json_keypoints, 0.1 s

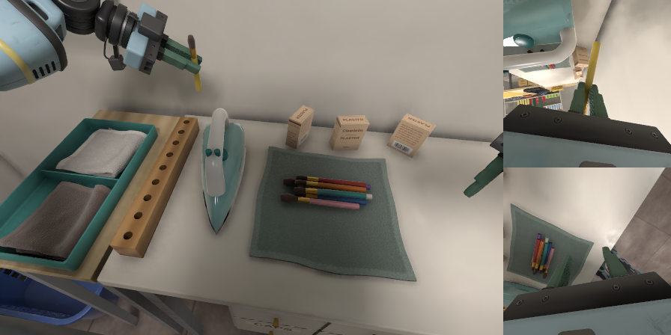R 420 -285 1011, 0 0 -100, -79 -62 0, 56. L 674 204 1046, 26 -79 -55, 93 4 38, 11. Base. Head 9 49. Camera 200 12 1283, 65 10 -75, 15 -99 0
{"right": {"points": [420.2, -285.7, 1131.1, 450.3, -261.8, 1011.2, 390.4, -309.0, 1011.0]}, "left": {"points": [642.3, 299.3, 1111.9, 688.0, 204.8, 1051.8, 659.5, 203.4, 1040.2]}, "base": [0.0, 0.0, 0.000], "head": [0.151, 0.849]}

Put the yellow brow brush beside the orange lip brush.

{"right": {"points": [420.0, -285.6, 1131.1, 450.1, -261.7, 1011.2, 390.3, -308.9, 1011.0]}, "left": {"points": [621.9, 280.3, 1115.8, 661.5, 184.1, 1054.5, 637.9, 186.2, 1041.8]}, "head": [0.154, 0.849]}
